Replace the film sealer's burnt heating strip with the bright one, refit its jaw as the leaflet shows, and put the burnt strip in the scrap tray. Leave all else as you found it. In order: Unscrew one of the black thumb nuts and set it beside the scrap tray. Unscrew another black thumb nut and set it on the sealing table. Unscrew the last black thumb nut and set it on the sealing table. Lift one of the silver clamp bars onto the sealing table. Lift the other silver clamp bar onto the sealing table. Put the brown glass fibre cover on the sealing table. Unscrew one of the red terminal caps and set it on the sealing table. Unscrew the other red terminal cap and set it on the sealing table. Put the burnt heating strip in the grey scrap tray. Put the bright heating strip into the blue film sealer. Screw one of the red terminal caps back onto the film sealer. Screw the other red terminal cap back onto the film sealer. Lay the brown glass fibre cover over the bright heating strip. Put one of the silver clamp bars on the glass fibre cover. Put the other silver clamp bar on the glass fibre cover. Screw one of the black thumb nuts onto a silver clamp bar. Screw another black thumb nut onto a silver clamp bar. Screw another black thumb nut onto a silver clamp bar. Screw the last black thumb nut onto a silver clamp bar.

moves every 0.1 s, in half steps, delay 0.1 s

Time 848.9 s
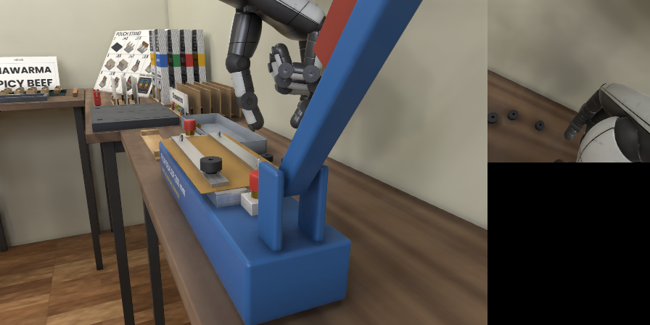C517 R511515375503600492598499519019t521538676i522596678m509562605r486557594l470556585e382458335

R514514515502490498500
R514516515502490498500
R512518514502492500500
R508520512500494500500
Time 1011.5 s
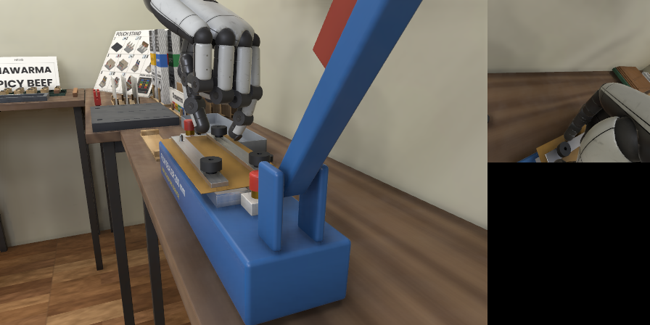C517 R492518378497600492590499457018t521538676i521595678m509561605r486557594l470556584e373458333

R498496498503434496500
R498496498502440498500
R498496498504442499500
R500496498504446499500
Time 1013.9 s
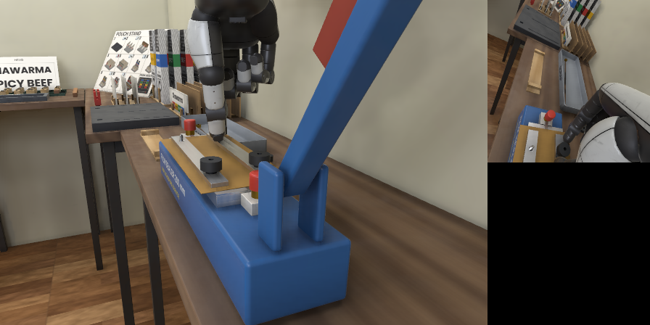C517 R491517375507600502502498600011t521543676i522589678m509561605r486557594l470556585e394461334

Rt500504500i501493500
Rt500504500i500499499
Rt500501499i501495498
Rt500505498i501491497m500500498r500500498l501500498
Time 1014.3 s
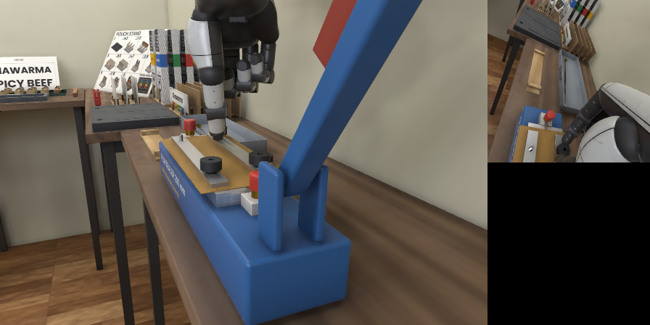C517 R491517375507600502502498600007t521546677i522586679m509562605r486557594l470556585e394461334

Rt501508498i502487497m500499495r500500496l501500496
R498498498500504500500t501509498r500500496
R498498498500522500500m500500495r500500496l501501496
R498498498500544500500m500500495r500500496l501501496
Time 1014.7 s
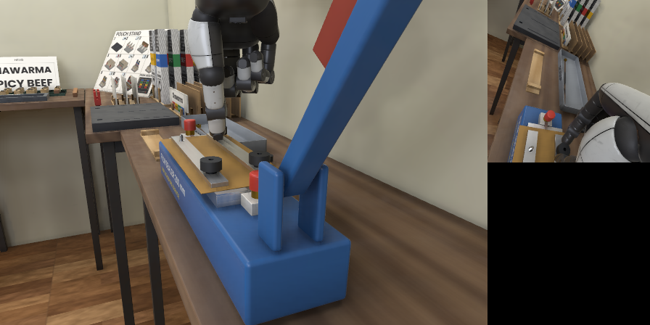C517 R491517375507600502502498600005t522546676i522585679m509561602r486557591l470556582e394460334

R496498497500560498500m500500496r500501496
R498498498498570498500m500500496r500501496l500501497
R498498498498572498500m500500496r500501496l500501497
R498498498501566496500m500500496r499501496l500501497
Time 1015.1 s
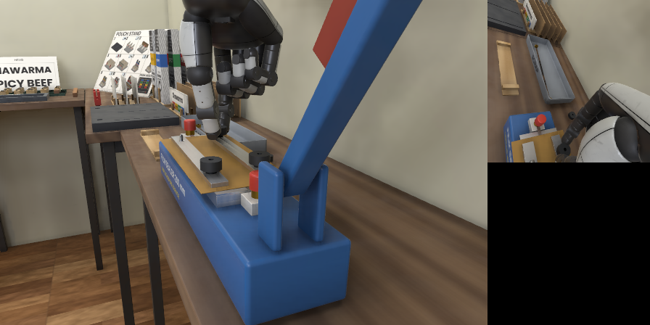C517 R490517376506600498542499591005t520547676i523584679m509561596r486558585l470557577e381458333

R496498497501560496500t503509498m500501496r499501497l500501497
R496498497499560496500
R498498498498556498500m500502498r500502498l500501498
R496498497498556498500
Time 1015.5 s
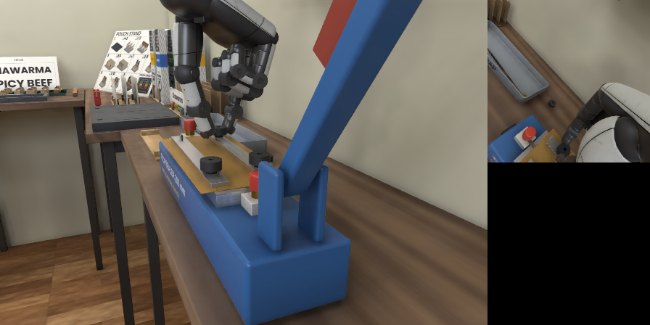C517 R490517377505600496579499562005t521547676i523585679m509562591r486559581l469559573e369458332

R498498498498554498500
R498500500498554498500
R498498500498556500500
R498498500498556500500
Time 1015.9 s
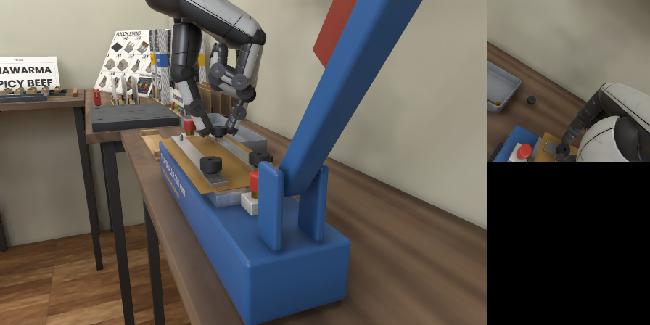C517 R491517378503600495597498525006t521547676i523585679m510564590r486560580l469559572e364458330

R498500500498558500500
R498498500498564500500
R498498500498574502500
R498500502498580502500
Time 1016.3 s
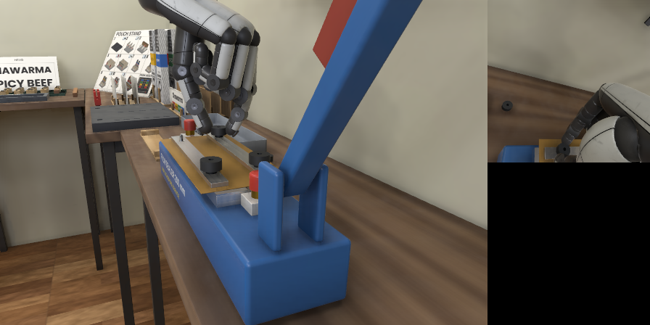C517 R491517378501600494598498481006t521547676i523585679m510564590r486560580l469559572e367458330

R500500502496588501500
R500500502498588502500
R500500502498572502500
R498500502497550504500t504508498m500500499r499501499
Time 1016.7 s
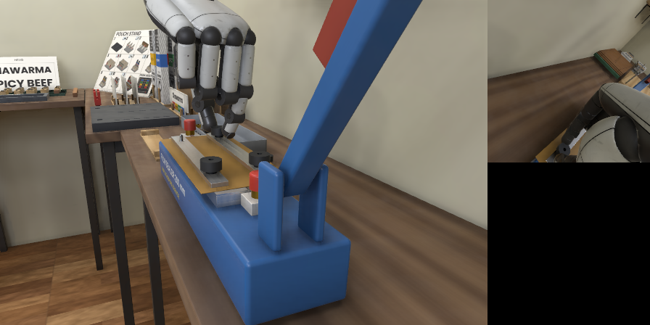C517 R493517378497600495567498426006t521547676i523585679m510564590r486560580l469559572e380458338

R498500502497526504500
hold
hold
Rt503507498i501490497
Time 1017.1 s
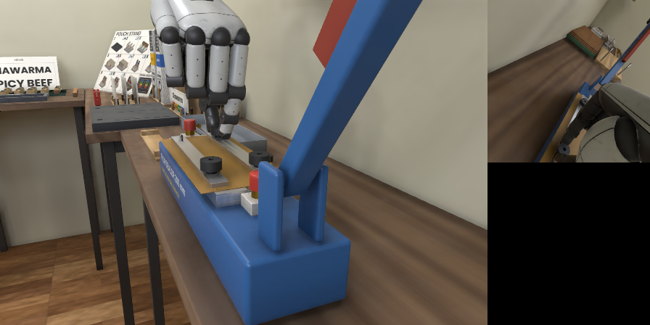C517 R493517378495600494548497412006t522547676i523585679m510564589r485561579l469559572e387460344

Rt501503499i500495499
Rt500499500i500501500
Rt500499500
Rt500498500i500501500
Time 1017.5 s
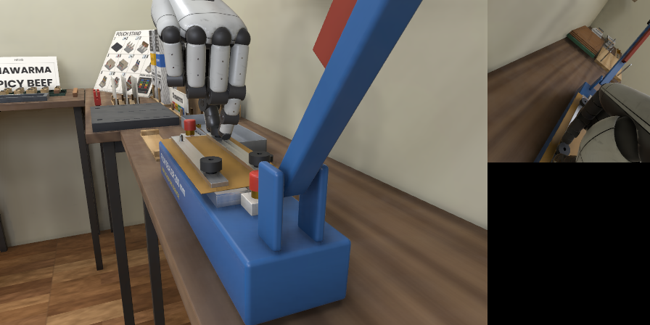C517 R493517378495600494549497413008t522546676i523587679m510564589r485561579l469559572e387460344

Rt500497500i500501500
Rt500496500i500503499
Rt500493500i499509498m500498507r500498506l501498505
Rt500496500m500499506r500498505l500498504
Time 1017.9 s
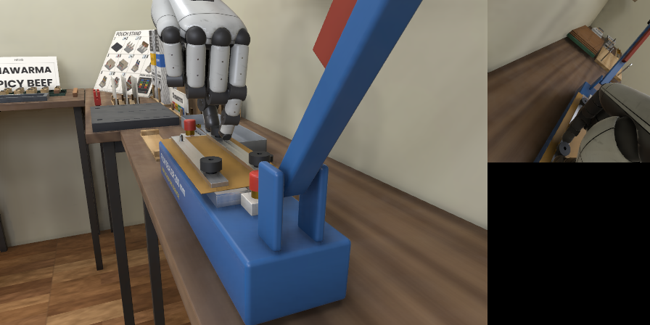C517 R493517379495600494549498413013t522542676i523589679m510564589r485561579l469559572e387460344

Ri499504500m499499510r500498509l501497508
Ri500499500l501499504
Ri500498500m499501506r500500505
Rm500500503r500500503l500500502
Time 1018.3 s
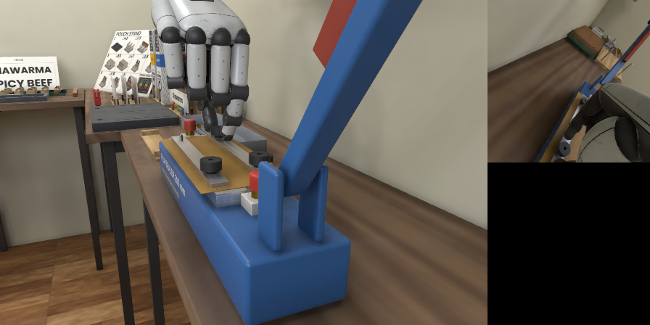C517 R493517379495600494549498413018t521539676i522596678m509562600r486558589l470556580e387460344

R500498498502486500500m500500503r500500503
R500498498502464500500m500500503l500500502
R498496498500438500500m500500503r500499502l501500503
R498496498500418498500
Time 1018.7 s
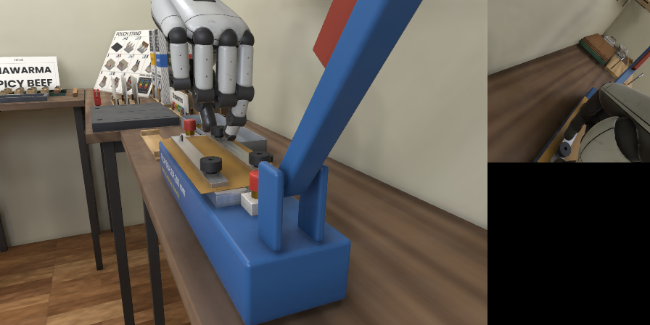C517 R493517379495600494563498423018t521539676i522595678m509562604r486558593l469556582e384459342

R499496496502410498500
R497496495502414498500
R496496497503420496500
R498496498503430496500
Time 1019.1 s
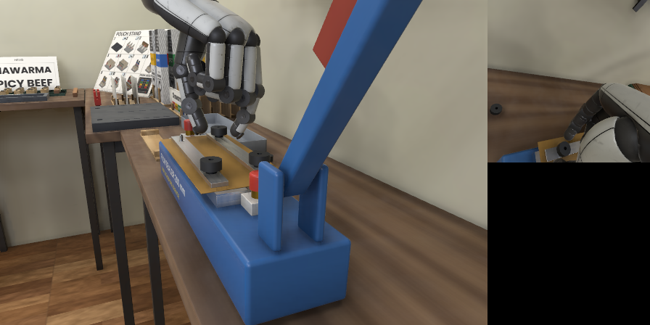C517 R491517378498600491597500476018t521539676i522595678m509561605r486557594l470556584e370458332

R498498498503438496500
R500498498505444497500
R500498498504446499500
R501496496502446498500
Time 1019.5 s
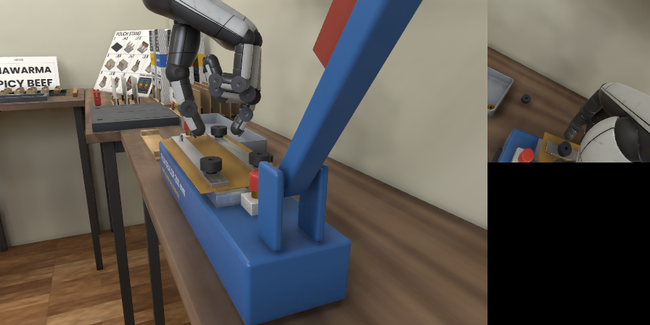C517 R490517378502600492598499518018t521539676i522595678m509561605r486557594l470556584e364458330

R500498498502446498500
R500496498504448499500
R500498498502444498500
R500500498502442500500
